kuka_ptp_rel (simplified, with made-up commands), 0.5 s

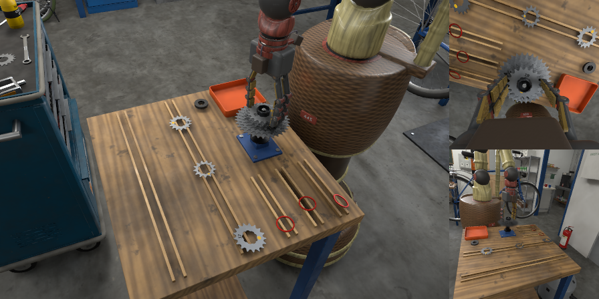R joints 1 -4 38 113 0 33 0, 440 -7 130, 0 0 -100, -3 -100 0, 79. Torso joints 255. Base. Camera 1000 391 668, -51 -48 -71, -71 71 3

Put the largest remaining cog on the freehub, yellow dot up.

PTP_REL {A1 -0.09, A2 0.04, A3 -0.05, A4 -0.04, A5 -0.25, A6 0.14, A7 0.36}
GRIP(94.4)
